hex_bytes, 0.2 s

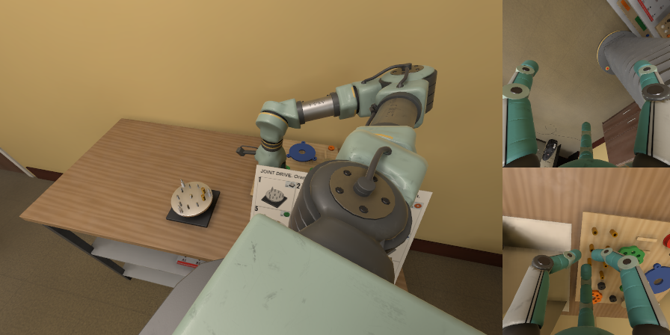R 58 557 453, 0 100 0, 58 0 82, 18, tips 0 -17 147, 15 9 147, -14 8 147. L -427 248 -158, 0 100 0, 53 0 85, 142, tips 0 82 147, 71 -41 147, -71 -41 147. Base. Head -58 48. Camera 676, 0 74 67, 100 0 0

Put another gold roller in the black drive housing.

6A99168D38068068A2E088008008008008008008008008007FA8007FF800800800000800800800800800800800800800800800800800800
